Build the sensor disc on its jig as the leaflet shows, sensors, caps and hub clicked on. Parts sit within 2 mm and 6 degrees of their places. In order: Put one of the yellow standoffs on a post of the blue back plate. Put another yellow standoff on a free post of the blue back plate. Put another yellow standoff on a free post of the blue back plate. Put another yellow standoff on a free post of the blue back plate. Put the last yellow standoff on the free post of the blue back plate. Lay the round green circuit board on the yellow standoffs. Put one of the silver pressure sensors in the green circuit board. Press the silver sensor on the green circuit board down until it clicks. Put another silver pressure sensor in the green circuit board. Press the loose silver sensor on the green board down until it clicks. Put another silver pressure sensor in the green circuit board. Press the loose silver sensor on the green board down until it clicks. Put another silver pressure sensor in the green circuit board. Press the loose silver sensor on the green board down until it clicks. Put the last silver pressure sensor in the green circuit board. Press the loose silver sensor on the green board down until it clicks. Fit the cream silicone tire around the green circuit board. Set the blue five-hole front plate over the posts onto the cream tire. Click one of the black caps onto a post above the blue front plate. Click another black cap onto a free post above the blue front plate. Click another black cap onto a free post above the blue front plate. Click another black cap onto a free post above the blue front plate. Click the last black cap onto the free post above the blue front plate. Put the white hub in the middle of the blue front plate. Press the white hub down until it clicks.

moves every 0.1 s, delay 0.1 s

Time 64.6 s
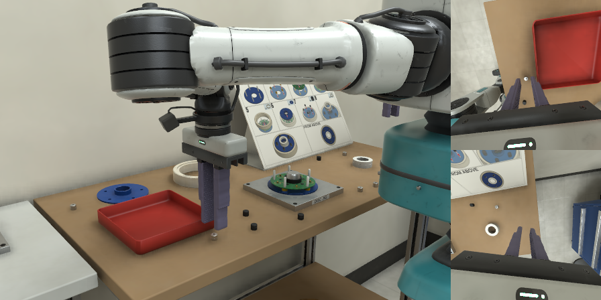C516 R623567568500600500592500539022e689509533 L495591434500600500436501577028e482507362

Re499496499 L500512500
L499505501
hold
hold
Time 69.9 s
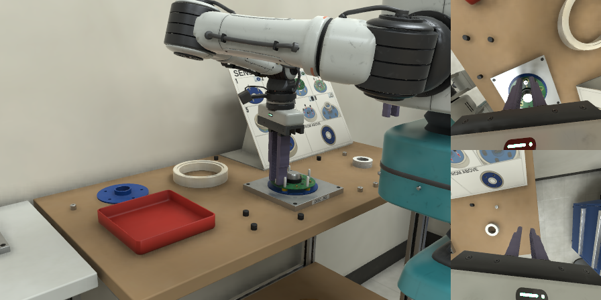C516 R623567568500600500592500539022e689508533 L531589490500600500460500591022e487502432

L500494500
hold
L500500500500500501500
L500500500500500501478
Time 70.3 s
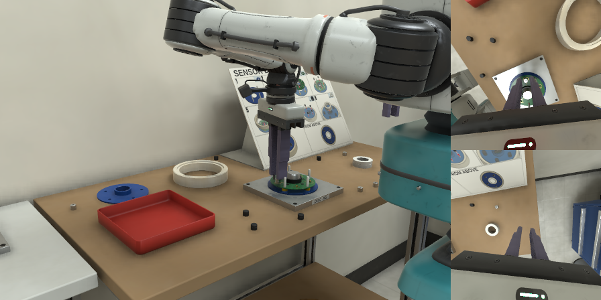C516 R623567568500600500592500539022e689508533 L531586490500600500460500591022e487500431

hold
hold
hold
hold
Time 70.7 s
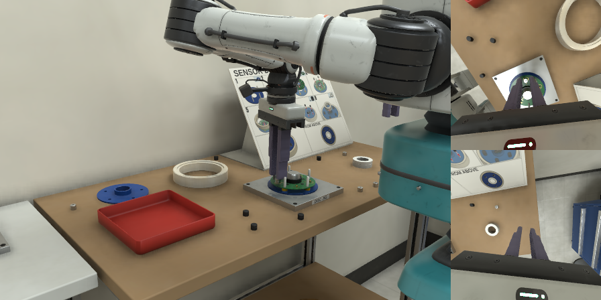C516 R623567568500600500592500539022e689508533 L531586490499600500460500591011e487500431

hold
hold
L500502500
L500504500
L500504500
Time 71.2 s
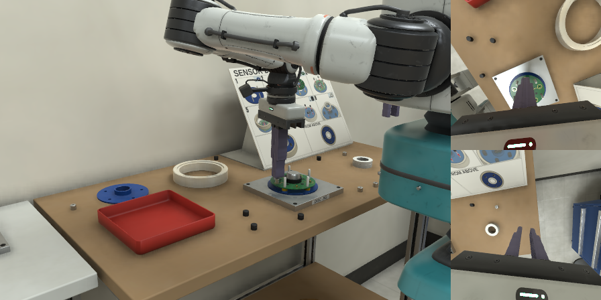C516 R623567568500600500592500539022e689508533 L531587490499600500460500591000e487500432

L500502500
hold
hold
L500505500
